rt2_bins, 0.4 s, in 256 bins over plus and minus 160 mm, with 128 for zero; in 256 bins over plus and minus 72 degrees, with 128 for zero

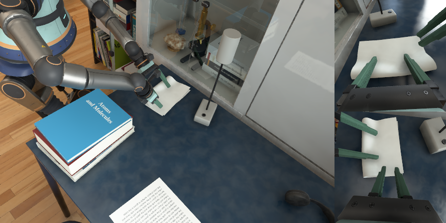R 558 -289 784, 39 36 -85, 68 -73 1, 25. L 581 -184 760, 64 -50 -59, -62 -78 0, 80. Camera 494 -1076 1647, 9 65 -75, 99 -2 11

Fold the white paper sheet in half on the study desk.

0 132 132 109 128 128 128 175 126 129 145 131 132 130 0
